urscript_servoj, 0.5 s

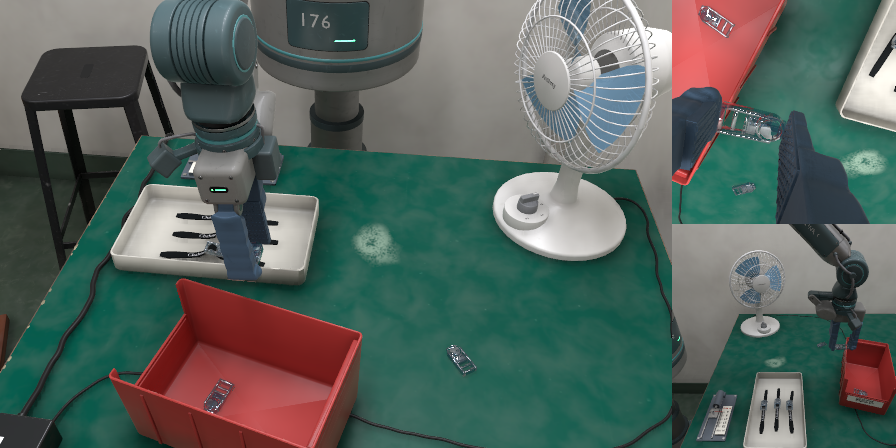R joints 3 62 71 7 49 -98, 702 -19 937, -3 9 -100, -100 0 3, 45. Torso joints 330. Camera 1236 136 1451, -74 -8 -67, -11 99 0
servoj([0.0607, 1.0787, 1.2402, 0.1179, 0.8623, -1.7057])
rq_move(128)
set_torso([0.330])

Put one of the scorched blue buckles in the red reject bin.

servoj([0.0884, 1.3323, 0.7831, 0.1528, 1.0328, -1.6808])
rq_move(154)
